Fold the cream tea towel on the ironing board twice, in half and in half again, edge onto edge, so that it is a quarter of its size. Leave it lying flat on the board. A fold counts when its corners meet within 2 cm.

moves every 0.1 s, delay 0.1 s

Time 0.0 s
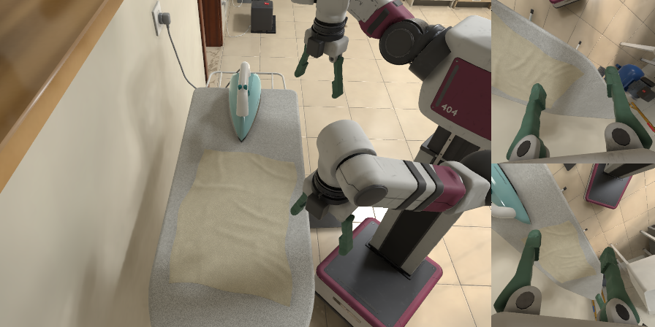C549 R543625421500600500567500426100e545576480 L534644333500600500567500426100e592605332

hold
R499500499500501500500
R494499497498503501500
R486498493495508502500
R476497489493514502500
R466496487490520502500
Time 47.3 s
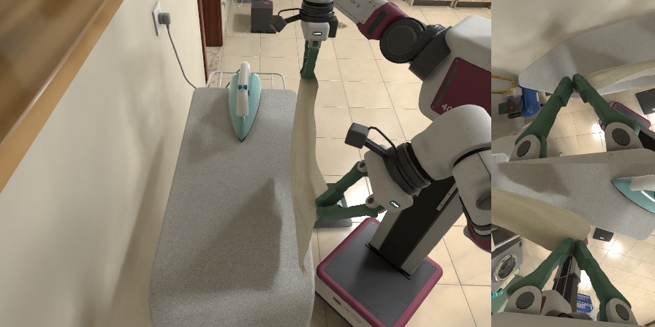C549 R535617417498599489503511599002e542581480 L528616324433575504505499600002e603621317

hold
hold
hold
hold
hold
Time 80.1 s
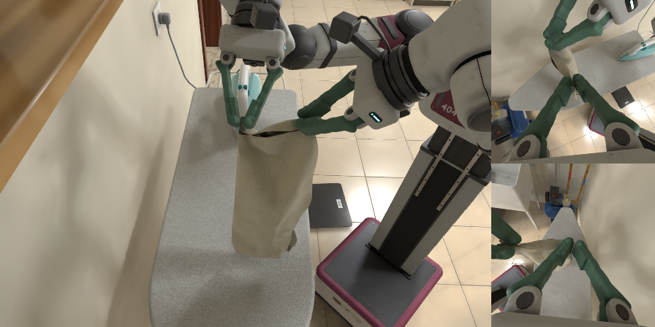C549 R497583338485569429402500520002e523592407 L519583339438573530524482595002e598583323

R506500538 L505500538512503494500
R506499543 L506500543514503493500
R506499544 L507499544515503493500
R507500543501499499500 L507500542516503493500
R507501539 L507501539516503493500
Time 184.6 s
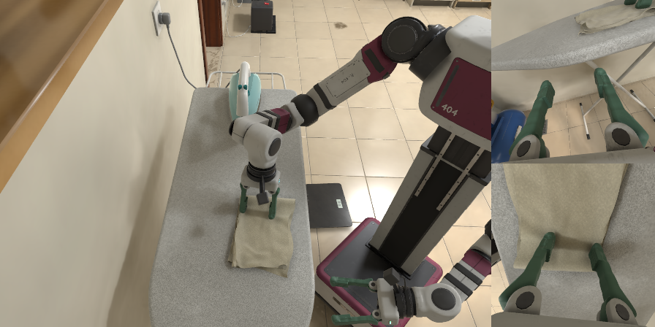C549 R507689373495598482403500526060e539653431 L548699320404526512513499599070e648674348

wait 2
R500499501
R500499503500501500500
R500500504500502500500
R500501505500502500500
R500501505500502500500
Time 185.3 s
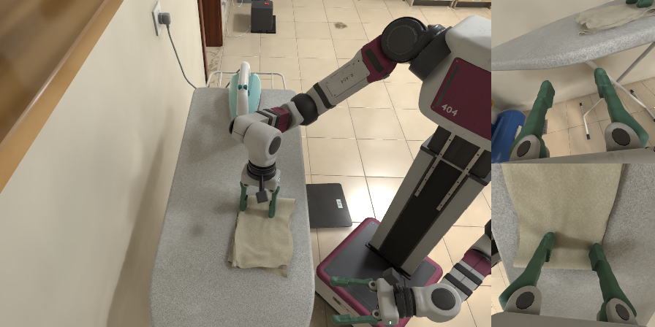C549 R507689374495598482404500528060e539653432 L548699320404526512513499599070e648674348

R500500503
hold
hold
R499489498
R498479495499499500490
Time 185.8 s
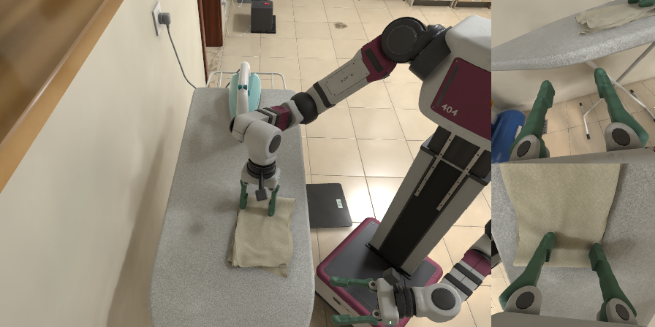C549 R507689375495598483404500529060e539653434 L548699320404526512513499599070e648674348

R492479482498496501476
R487484468497493501460
R485491461497493501460
R485497460497495501460
R487501461498497501460
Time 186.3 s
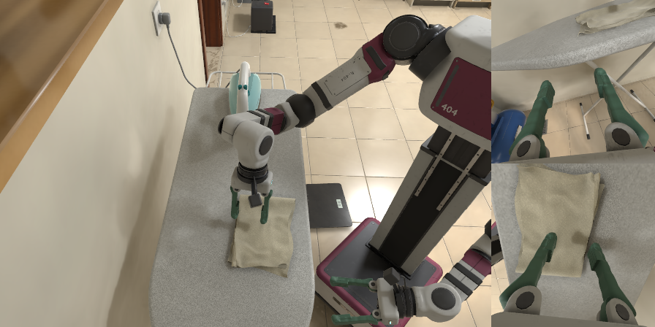C549 R500680361496597478402500520051e535647423 L548699320404526512513500599070e648674348

R489504464499499501461
R493507473
R496509484
R498506493
R499502498
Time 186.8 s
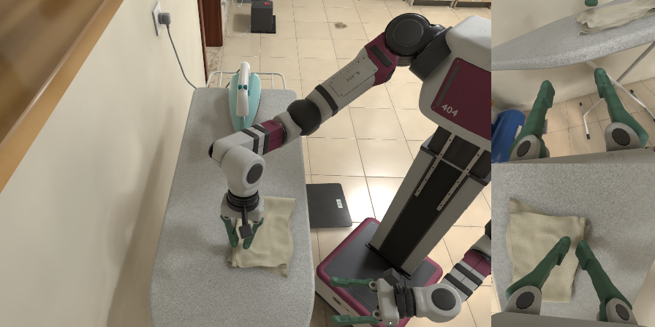C549 R496683346496597477402500518007e534639407 L548699320404526512513499599070e648674348

R500501500500500500500
hold
hold
hold
R500505500
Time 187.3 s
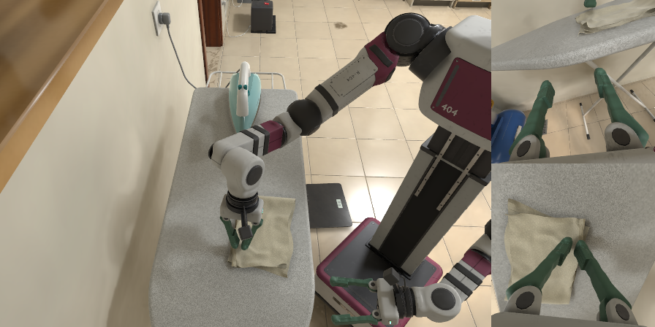C549 R496684346496597477402500518006e534638407 L548699320404526512513499599070e648674348

R499511501
R498511503
R498507505
R498505506
R498504506
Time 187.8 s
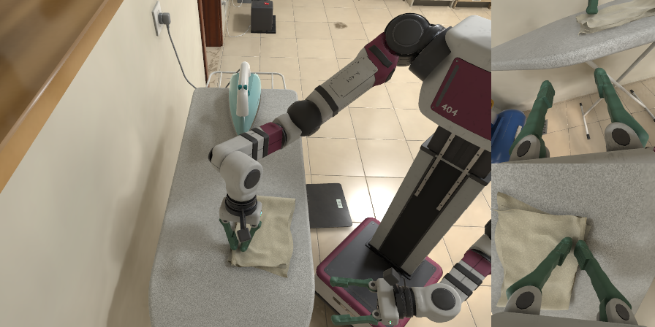C549 R495688348496597477402500518006e534640407 L548699320404526512513499599070e648674348

R499504504
R499505502
hold
hold
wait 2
R500496500
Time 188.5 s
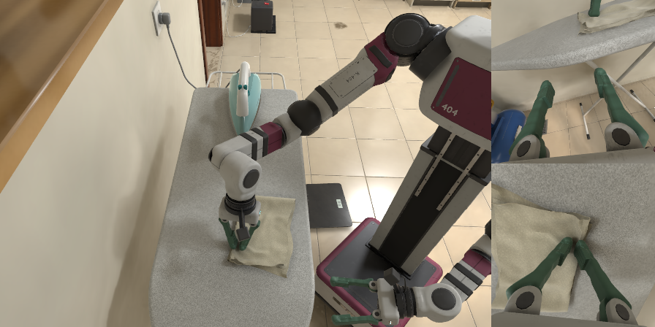C549 R494690349495597477402500518006e535641409 L548699320404526512513499599070e648674348

R500490499
R499483496
R498479492
R497482484
R497488478
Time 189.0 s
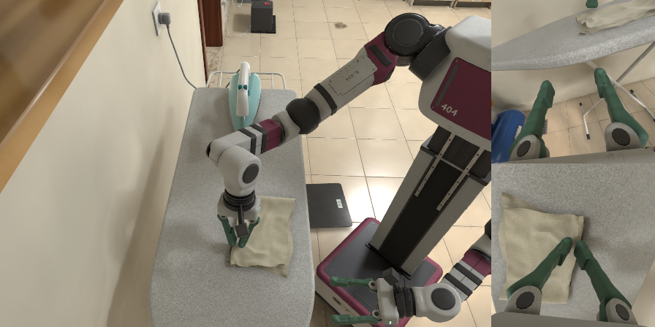C549 R494683348495597477402500519006e533638407 L548699320404526512513500599070e648674348

R497494478
R498499482
R499501490
hold
hold
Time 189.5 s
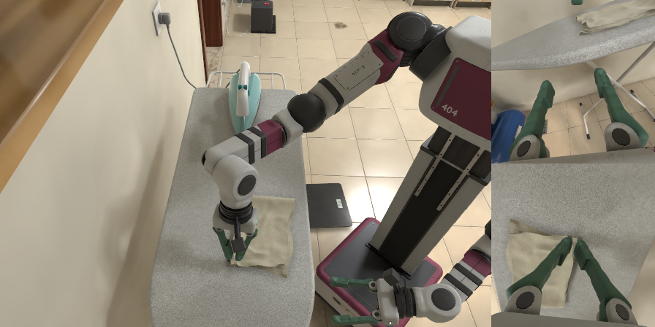C549 R492680338496597477402500518006e533627397 L548699320404526512513499599070e648674348

hold
R514499500500497500500
R530498500500494500500
R540500501499493500500
R543502501498492500500
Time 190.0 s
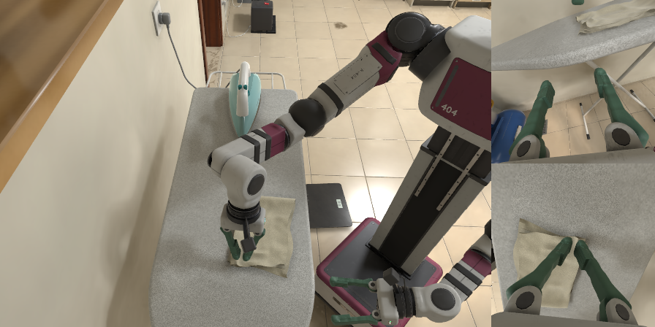C549 R499680338496597477401500514006e535634400 L548699320404526512513499599070e648674348

R540505501499492499500
R533508500500493499500
R521509499
R510509498500498499500
R504508497
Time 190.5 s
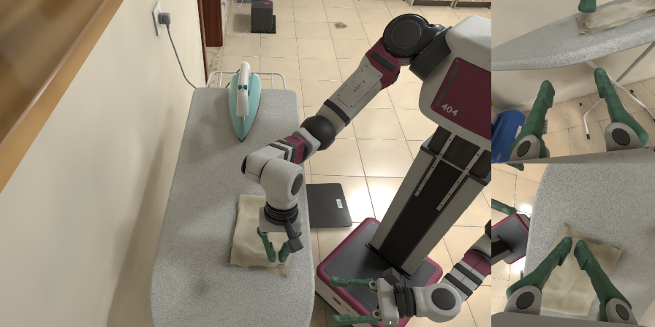C549 R517683338499597475400499502006e544648403 L548699320404526512513499599070e648674348

R501507496
R500507494
R500508494
R500508496
R500507498
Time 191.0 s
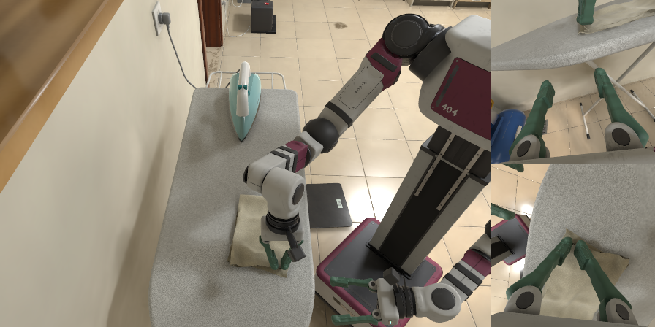C549 R518687335500597475400500501006e545648401 L548699320404526512513500599070e648674348

R500506499
R500505500
R500504500
hold
hold
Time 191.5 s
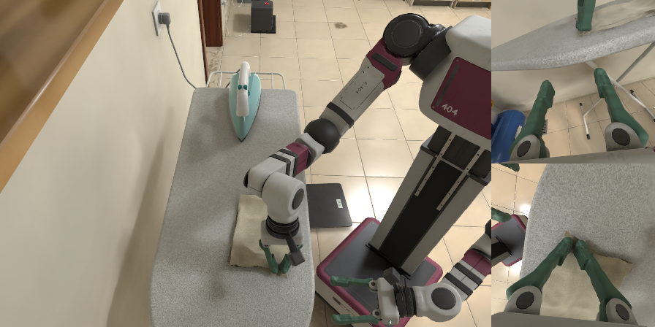C549 R518690334500597474400500501005e545649401 L548699320404526512513500599070e648674348

R500498500
R501493500500499500500
R502489496500493500500
R504488492500487500500
R506492486501484500500
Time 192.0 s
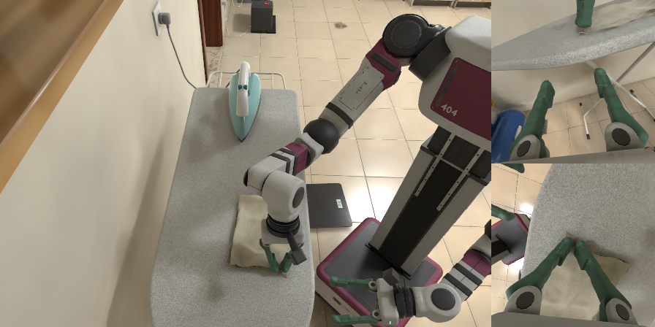C549 R518687334501597474400500497006e545648400 L548699320404526512513499599070e648674348

R508497482502483500500
R508499482501483500500
R507501485500484500500
R504505491500487501500
R502507497500491500500
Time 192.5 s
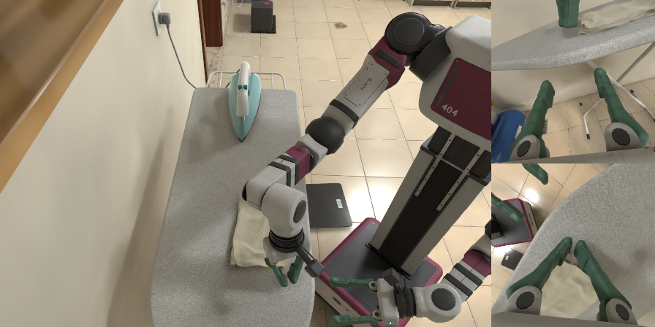C549 R522686325509597478406501466006e544638391 L548699320404526512513499599070e648674348

R501504500500495500500
R500501500
hold
hold
R501504499
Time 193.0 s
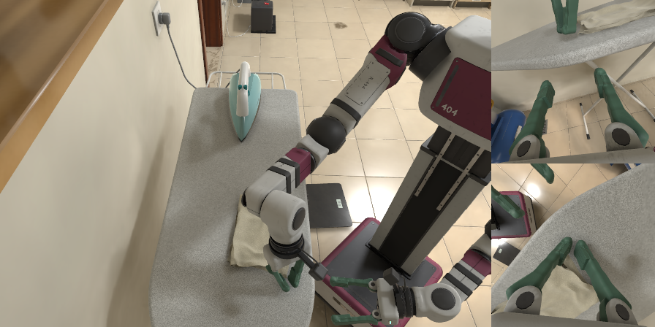C549 R522687324510597479410500457006e544637389 L548699320404526512513499599070e648674348

R501507498
R501506499
R500504501
R498503504
R496501506
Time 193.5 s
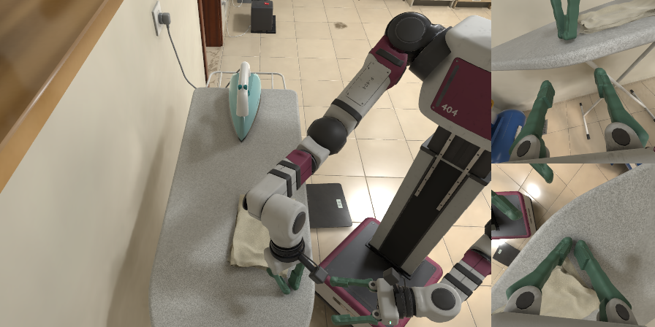C549 R523690324510597479410500457006e545637389 L548699320404526512513499599070e648674348

R496500507
R496500507
R496500507
R497499505
R498500503
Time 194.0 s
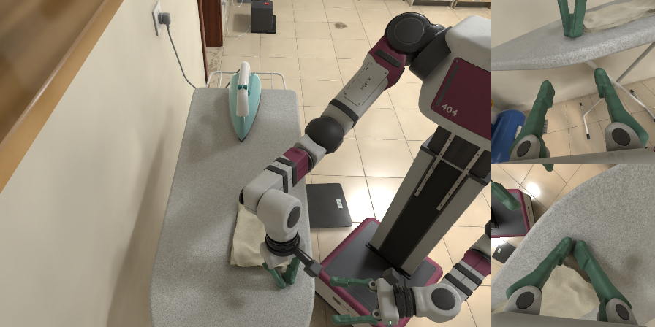C549 R521690327510597479410500457006e544639392 L548699320404526512513499599070e648674348

hold
R500500500
hold
hold
R502499497
R504498494
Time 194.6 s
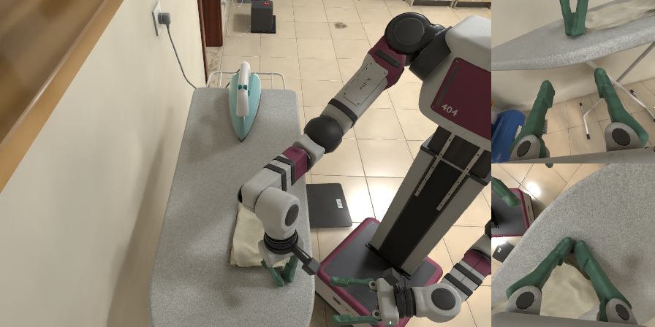C549 R520690328510597479410500457006e544639392 L548699320404526512513499599070e648674348

R504496493
R504493494
R503489495
R502487496
R501491498
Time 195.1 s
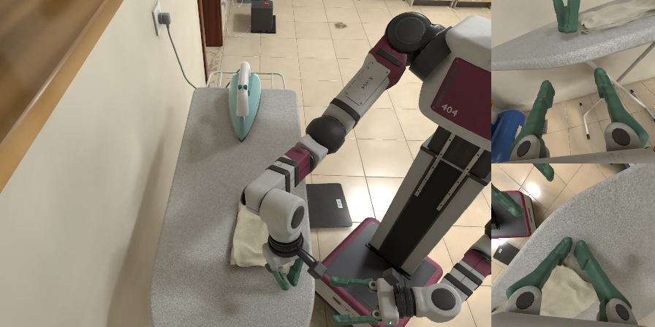C549 R522687325510597479410500457006e544637390 L548699320404526512513499599070e648674348

hold
hold
R500500500
R500499501
R498494504501501501500
R496491508503502502500
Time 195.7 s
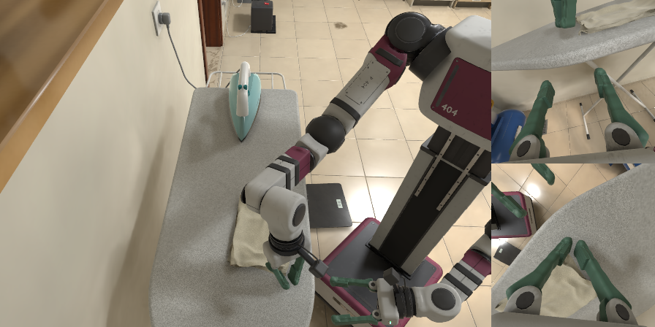C549 R522685325510597479409500458006e544636389 L548699320404526512513499599070e648674348

R493492517505502502500
R491496526506502502500
R492501525505503502500
R494507520504502501500
R497511511503501501500
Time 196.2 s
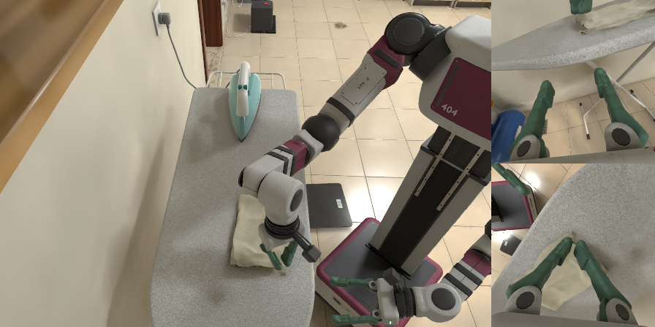C549 R518683335505599487408500462006e543640394 L548699320404526512513499599070e648674348

R500512502
R501513498500500500500
R501512498
R500510499
R500508500
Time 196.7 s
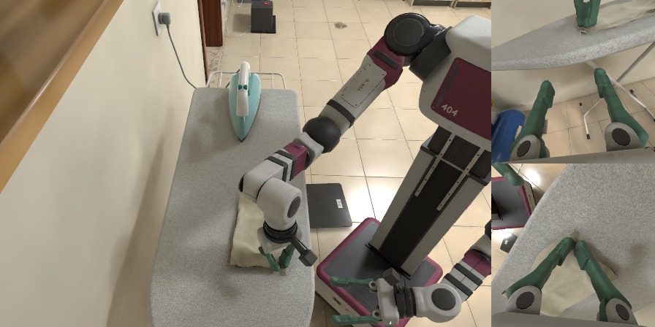C549 R518689336505599489407500462006e543642396 L548699320404526512513499599070e648674348

R500504500
hold
hold
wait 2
R500497500
R500490500
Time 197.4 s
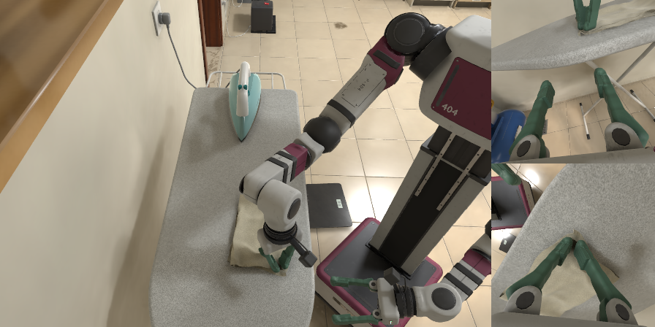C549 R518690336505599488407500462005e544643395 L548699320404526512513500599070e648674348

R500479501499501499500
R500471503497502499500
R500470507496503499500
R501475510497504498500
R500486507498503498500
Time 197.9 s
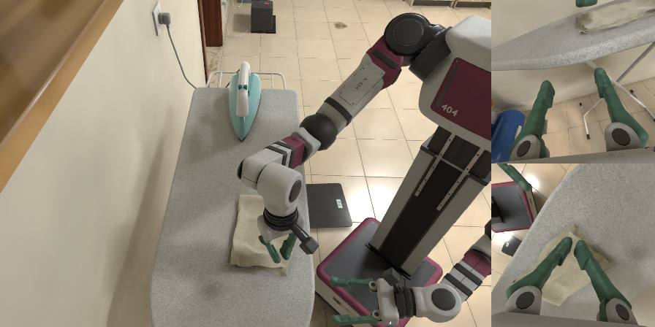C549 R518679338505599484406499465006e541642398 L548699320404526512513499599070e648674348

hold
R500500500
hold
R501501498
R505505486499498500500
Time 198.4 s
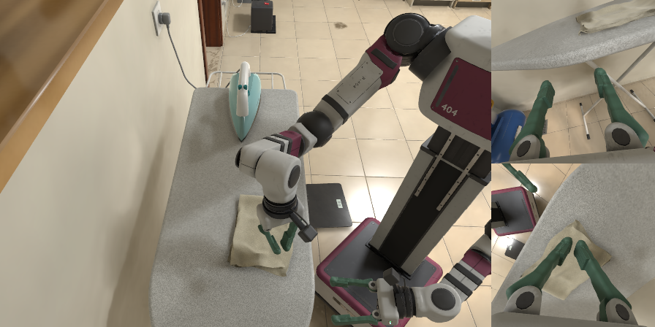C549 R518675340507598482406500467006e540642400 L548699320404526512513499599070e648674348

R509510472498496500500
R509517469499496500500
R507522473
R505522483500499500500
R502520492
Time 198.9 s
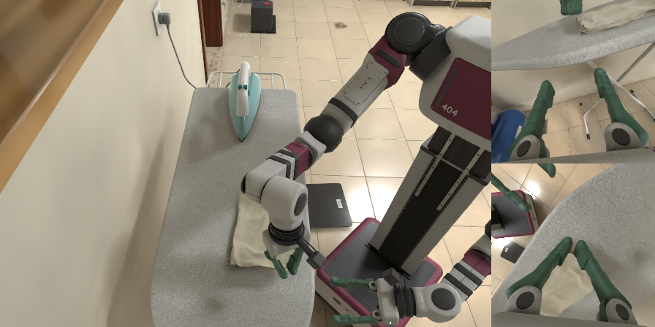C549 R522682327508598482407501463006e544638391 L548699320404526512513499599070e648674348

R500516498
R499513502
R498508505
R497503506
R497500506
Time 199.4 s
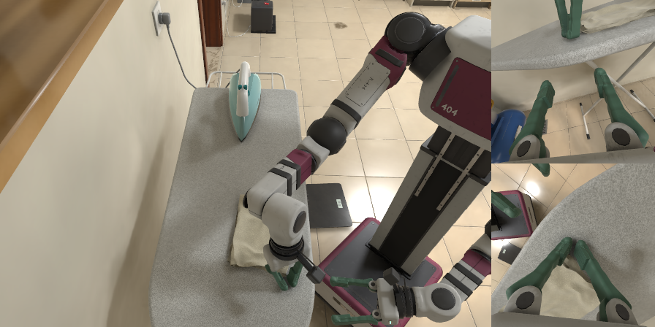C549 R522690326508598482407501462006e545638390 L548699320404526512513499599070e648674348

R497500506
R498500505
R499500504
R499500503
hold
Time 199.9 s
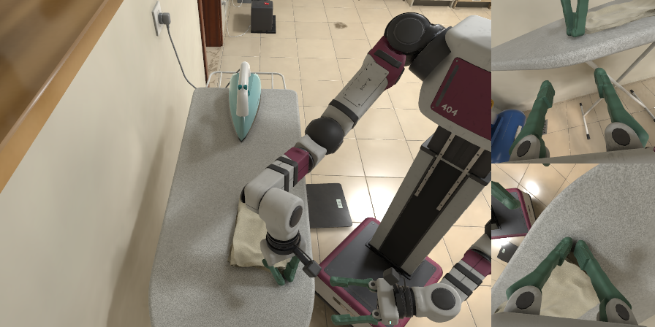C549 R520691329508598482407500462006e544640392 L548699320404526512513499599070e648674348

hold
hold
R501499497
R503498493
R504495492
R504490493
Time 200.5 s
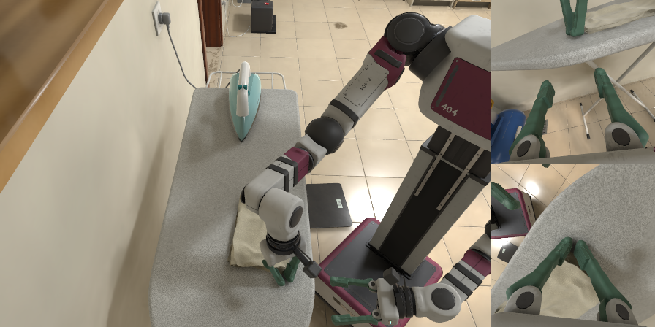C549 R521690328508598482407500462006e544639391 L548699320404526512513500599070e648674348

R502482496
R500474501
R496472511
R493474520
R492482527500503500500
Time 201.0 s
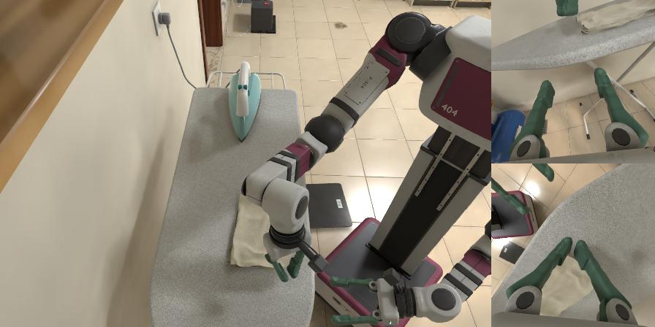C549 R521679328508598481407500462006e543637391 L548699320404526512513499599070e648674348

R492491529500505500500
R495497519
hold
R500500500
hold
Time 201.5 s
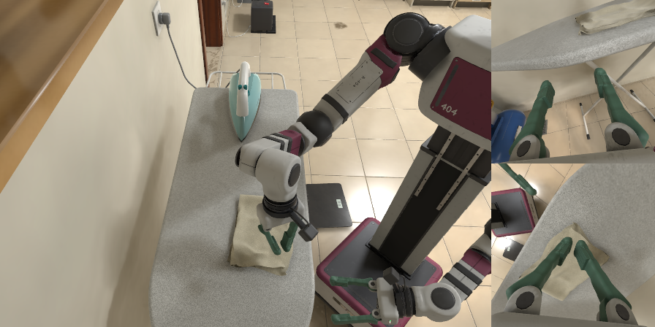C549 R518674339507598481406500467006e540641399 L548699320404526512513500599070e648674348

hold
R500500501500501500500
R502496504498502499510
R507489509494503498500
R511481515489504497525
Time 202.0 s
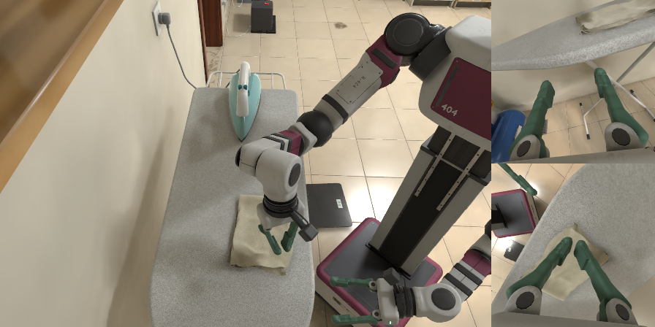C549 R518673339507598480405500468006e540642400 L548699320404526512513499599070e648674348

R514476521486505496500
R516474525486505495534
R518473527486505495500
R522474530489506496530
R525477534495507497500
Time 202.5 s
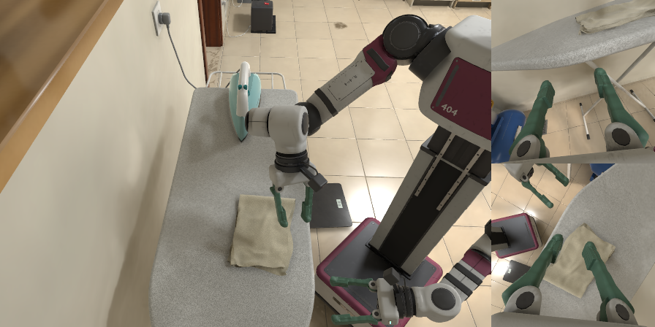C549 R527660350509589455403499477040e537648419 L548699320404526513513499599070e648674348

R526479536498507498525
R526481536499506498500
R523484532500505498513
R517488525500504498500
R511492515500503498500
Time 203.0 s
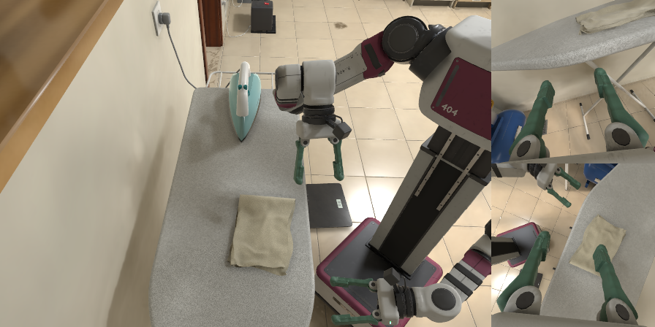C549 R540649369505586449401500489078e533645437 L548699320404526513513499599070e648674348

hold
R501499500
hold
hold
hold
